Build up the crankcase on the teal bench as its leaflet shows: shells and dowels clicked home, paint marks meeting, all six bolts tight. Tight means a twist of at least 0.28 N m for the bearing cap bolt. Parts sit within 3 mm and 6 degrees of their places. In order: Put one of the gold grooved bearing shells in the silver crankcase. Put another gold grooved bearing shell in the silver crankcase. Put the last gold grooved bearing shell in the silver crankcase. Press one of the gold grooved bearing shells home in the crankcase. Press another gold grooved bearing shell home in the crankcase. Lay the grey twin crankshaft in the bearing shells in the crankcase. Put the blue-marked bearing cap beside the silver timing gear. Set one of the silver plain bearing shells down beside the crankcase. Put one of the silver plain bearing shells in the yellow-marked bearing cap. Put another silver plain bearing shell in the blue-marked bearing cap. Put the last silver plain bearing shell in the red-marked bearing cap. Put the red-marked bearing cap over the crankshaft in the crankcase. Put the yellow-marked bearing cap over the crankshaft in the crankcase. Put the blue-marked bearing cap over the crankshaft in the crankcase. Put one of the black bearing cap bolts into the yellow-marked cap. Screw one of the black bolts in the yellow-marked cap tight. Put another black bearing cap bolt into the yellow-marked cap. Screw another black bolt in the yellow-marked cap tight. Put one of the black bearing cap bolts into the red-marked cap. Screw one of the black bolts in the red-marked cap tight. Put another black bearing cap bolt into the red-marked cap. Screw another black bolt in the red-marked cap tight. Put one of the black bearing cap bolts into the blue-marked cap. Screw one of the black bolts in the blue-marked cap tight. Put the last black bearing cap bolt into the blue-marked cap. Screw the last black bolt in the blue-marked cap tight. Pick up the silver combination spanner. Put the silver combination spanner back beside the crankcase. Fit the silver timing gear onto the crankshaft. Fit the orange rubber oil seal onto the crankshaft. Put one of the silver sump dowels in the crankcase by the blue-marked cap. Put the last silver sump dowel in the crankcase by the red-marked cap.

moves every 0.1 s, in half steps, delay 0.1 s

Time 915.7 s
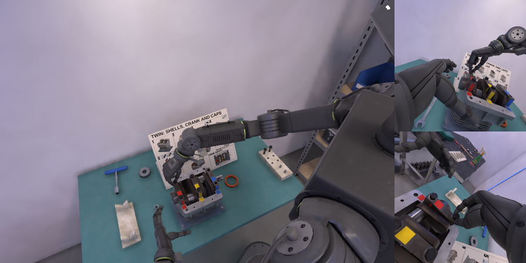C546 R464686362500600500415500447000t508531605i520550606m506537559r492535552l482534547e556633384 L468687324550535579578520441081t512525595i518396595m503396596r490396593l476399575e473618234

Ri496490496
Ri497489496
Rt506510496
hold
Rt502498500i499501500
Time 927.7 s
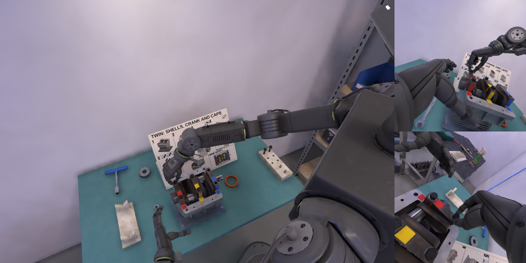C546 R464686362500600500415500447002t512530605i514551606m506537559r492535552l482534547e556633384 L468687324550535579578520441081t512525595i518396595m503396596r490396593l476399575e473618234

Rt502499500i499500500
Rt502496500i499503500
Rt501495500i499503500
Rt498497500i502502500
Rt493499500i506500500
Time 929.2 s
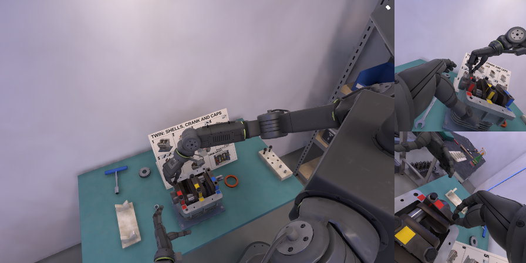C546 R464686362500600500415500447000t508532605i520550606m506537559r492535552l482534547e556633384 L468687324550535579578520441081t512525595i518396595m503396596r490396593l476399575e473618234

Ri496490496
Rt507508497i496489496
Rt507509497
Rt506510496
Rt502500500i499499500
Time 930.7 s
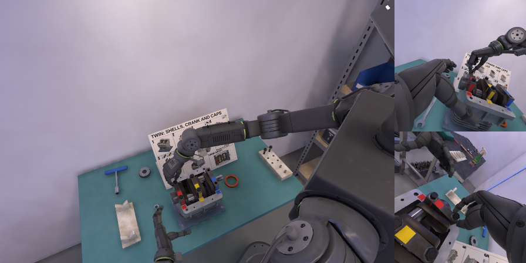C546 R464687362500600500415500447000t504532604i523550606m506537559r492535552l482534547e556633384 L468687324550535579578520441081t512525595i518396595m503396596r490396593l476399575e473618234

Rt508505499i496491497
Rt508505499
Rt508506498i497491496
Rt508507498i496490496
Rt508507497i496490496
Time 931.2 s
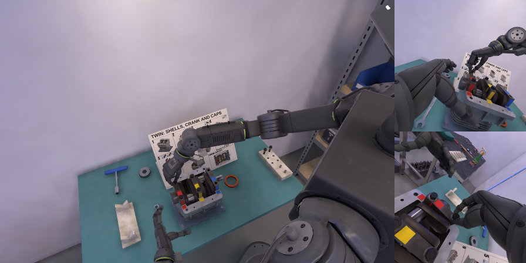C546 R464687362500600500415500447000t508532604i520550606m506537559r492535552l482534547e556633384 L468687324550535579578520441081t512525595i518396595m503396596r490396593l476399575e473618234

Ri496489496
Rt507509496
Ri498488496
hold
Rt502499500i499500500
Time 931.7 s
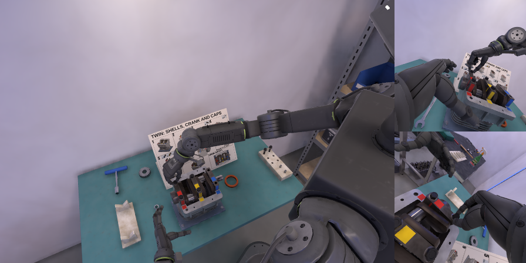C546 R464687362500600500415500447002t513529604i514551606m506537559r492535552l482534547e556633384 L468687324550535579578520441081t512525595i518396595m503396596r490396593l476399575e473618234

Rt502495500i499503500
Rt501495500i499503500
Rt497497500i502502499
Rt492500500i507500499
Rt489503500i510497500
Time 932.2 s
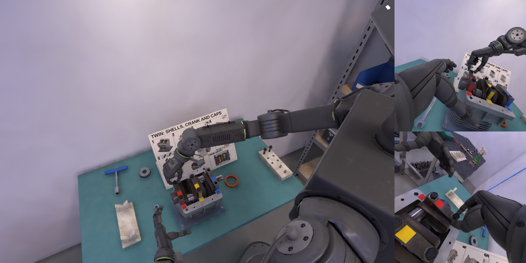C546 R465687362500600500415500447008t513525604i514554605m506537559r492535552l482534547e556633384 L468687324550535579578520441081t512525595i518396595m503396596r490396593l476399575e473618234

Rt490505500i509496500
Rt497507500i504494500
Rt504509499i498491498
Rt508511498i495488497
Rt509506499i495490497
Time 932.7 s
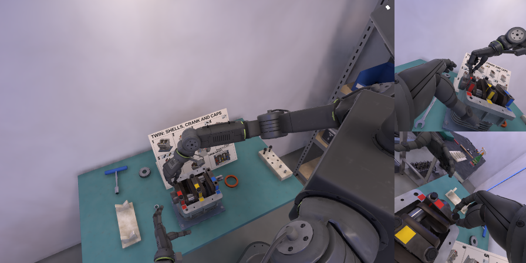C546 R464687362500600500415500447000t505533604i523549606m506537559r492535552l482534547e556633384 L468687324550535579578520441081t512525595i518396595m503396596r490396593l476399575e473618234

hold
Rt508505499i496491497
Rt508506498i496491496
Ri495491496
Rt507508497i495490496
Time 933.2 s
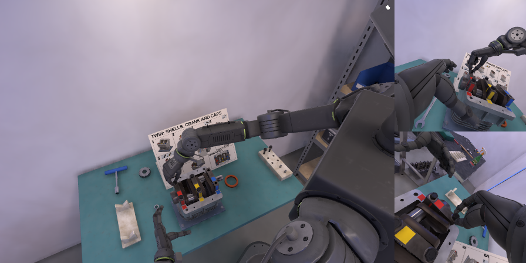C546 R464687362500600500415500447000t508531605i520550606m506537559r492535552l482534547e556633384 L468687324550535579578520441081t512525595i518396595m503396596r490396593l476399575e473618234

Rt507509496
Rt507510496i498489496
hold
Rt502499500i498499500
Rt501497500i499502500
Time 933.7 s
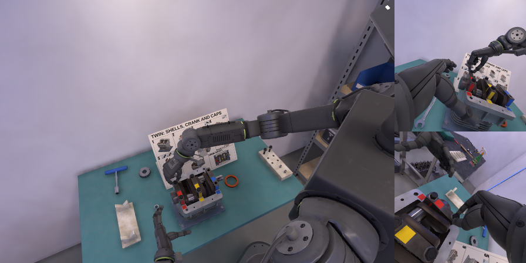C546 R464687362500600500415500447002t514529604i513551606m506537559r492535552l482534547e556633384 L468687324550535579578520441081t512525595i518396595m503396596r490396593l476399575e473618234

Rt501495500i499503500
Rt499496500i501502499
Rt494498500i506501500
Rt490502500i510498500
Rt489505500i510496500
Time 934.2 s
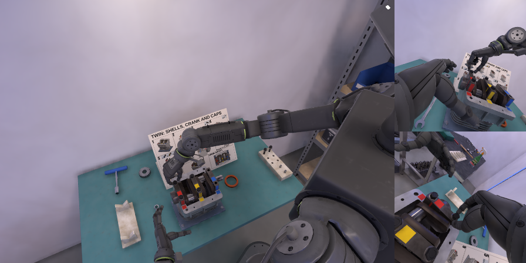C546 R464687362500600500415500447009t511524605i516554606m506537559r492535552l482534547e556633384 L468687324550535579578520441081t512525595i518396595m503396596r490396593l476399575e473618234

Rt494506499i505494499
Rt501508499i499492498
Rt507510498i495490497
Rt508510499i495489497
Rt508505500i496491498
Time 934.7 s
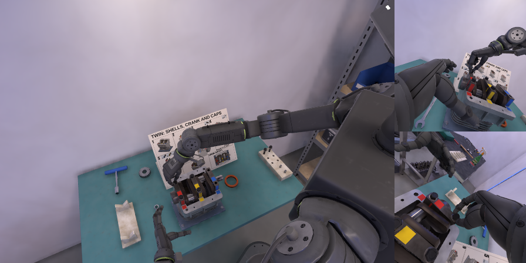C546 R464687362500600500415500447000t506533604i522549605m506537559r492535552l482534547e556633384 L468687324550535579578520441081t512525595i518396595m503396596r490396593l476399575e473618234

Rt508505499
Rt508506498i496491496
Ri496490496
Rt508507497i495490496
Rt508508497
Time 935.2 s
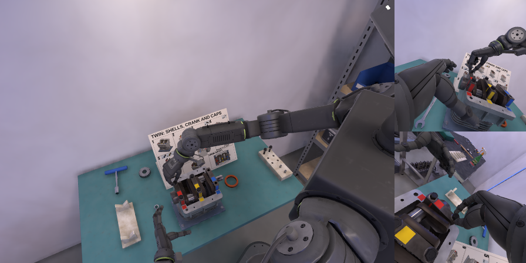C546 R464687362500600500415500447000t508531604i519550606m506537559r492535552l482534547e556633384 L468687324550535579578520441081t512525595i518396595m503396596r490396593l476399575e473618234

Ri496489496
hold
Rt505511496
Rt502498500i500501500
Rt501495500i499504500
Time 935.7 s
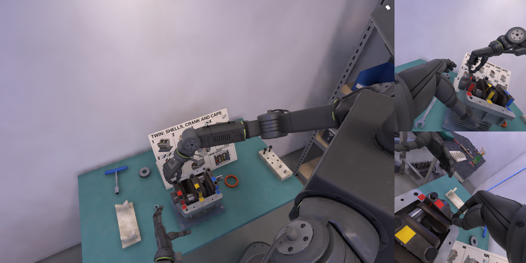C546 R464687362500600500415500447002t514529605i513551606m506537559r492535552l482534547e556633384 L468687324550535579578520441081t512525595i518396595m503396596r490396593l476399575e473618234

Rt500495500
Rt496497499i504502499
Rt491501500i508499500
Rt489504500i511497500
Rt492506500i508495500
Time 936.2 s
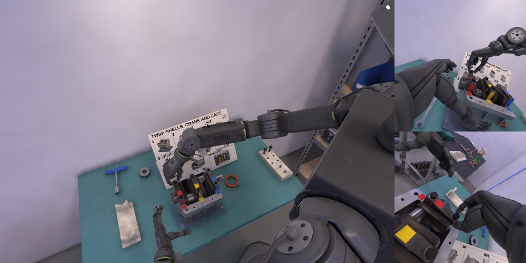C546 R464687362500600500415500447008t509525604i519554606m506537559r492535552l482534547e556633384 L468687324550535579578520441081t512525595i518396595m503396596r490396593l476399575e473618234

Rt498507500i502493499
Rt504509499i496490498
Rt508510498i494489497
Rt508506499i495491497
Rt508505499
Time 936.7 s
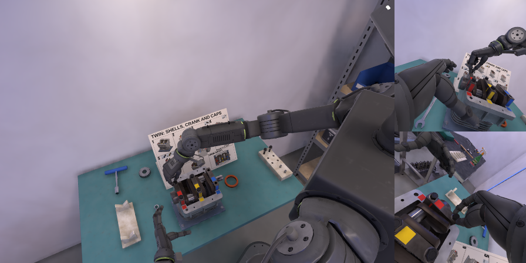C546 R464687362500600500415500447000t506533604i522549606m506537559r492535552l482534547e556633384 L468687324550535579578520441081t512525595i518396595m503396596r490396593l476399575e473618234

hold
Rt508507497i497491496
Rt508507497i496490496
Rt508508497i496490496
Ri496489496
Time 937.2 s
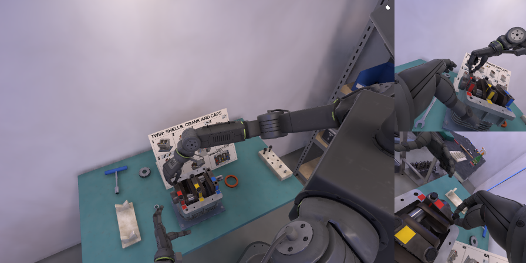C546 R464687362500600500415500447001t510531604i518551606m506537559r492535552l482534547e556633384 L468687324550535579578520441081t512525595i518396595m503396596r490396593l476399575e473618234

Rt507510496
hold
Rt502499500i499500500
Rt501496500i499503500
Rt501495500i499503500
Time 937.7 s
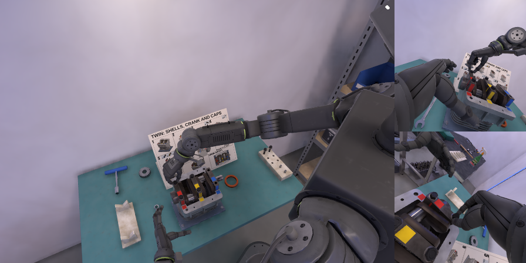C546 R464687362500600500415500447004t514528605i513552606m506537559r492535552l482534547e556633384 L468687324550535579578520441081t512525595i518396595m503396596r490396593l476399575e473618234

Rt498497499i502502499
R502500500t493499500i506500500
Rt489503500i510498500
Rt489505500i509496500
Rt495506500i504494499
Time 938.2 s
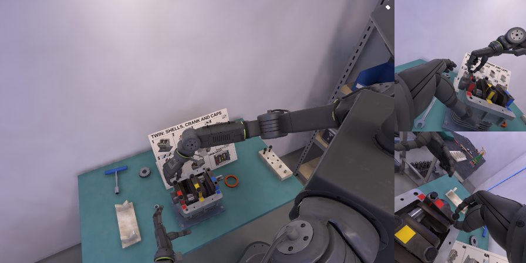C546 R464687362500600500415500447008t508525604i519554606m506537559r492535552l482534547e556633384 L468687324550535579578520441081t512525595i518396595m503396596r490396593l476399575e473618234

R504498500t503508499i499491498
Rt508510498i495489497
Rt509507499
hold
Rt507505499i496491497
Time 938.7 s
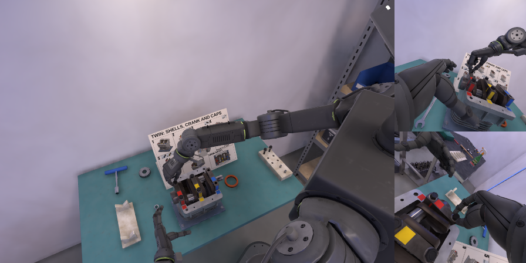C546 R464687362500600500415500447000t506533604i521549606m506537559r492535552l482534547e556633384 L468687324550535579578520441081t512525595i518396595m503396596r490396593l476399575e473618234

Rt508506498
Ri496490496
Rt508508497i496490496
Ri496489496
Rt507509496i497489496
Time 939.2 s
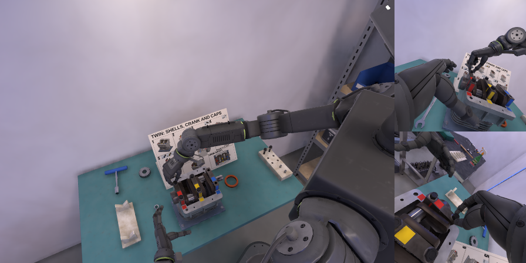C546 R464687362500600500415500447001t510530604i517551606m506537559r492535552l482534547e556633384 L468687324550535579578520441081t512525595i518396595m503396596r490396593l476399575e473618234

hold
Rt503500500i499499500
Rt502498500i499502500
Rt502496500i499504500
Rt500496500i500503499
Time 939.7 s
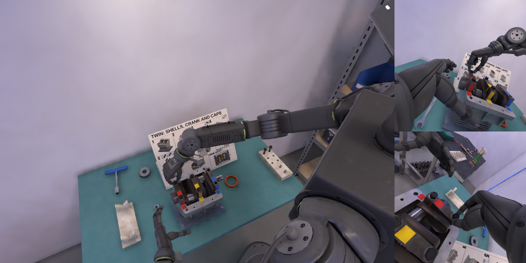C546 R464687362500600500415500447005t514527604i513553606m506537559r492535552l482534547e556633384 L468687324550535579578520441081t512525595i518396595m503396596r490396593l476399575e473618234

Rt495498500i505501500
Rt490501500i509499500
Rt489504500i510496500
Rt493506500i506495500
Rt500508500i501492499
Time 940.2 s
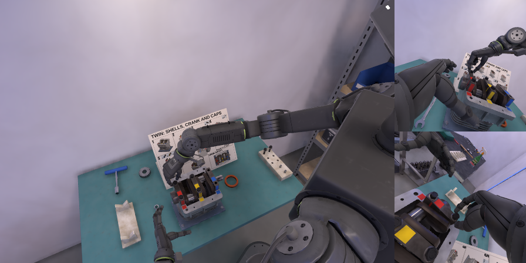C546 R464687362500600500415500447007t506526605i521553606m506537559r492535552l482534547e556633384 L468687324550535579578520441081t512525595i518396595m503396596r490396593l476399575e473618234

Rt506510498i496490497
Rt508510498i494488496
Rt508505499i495491497
hold
Rt508506498i497491497
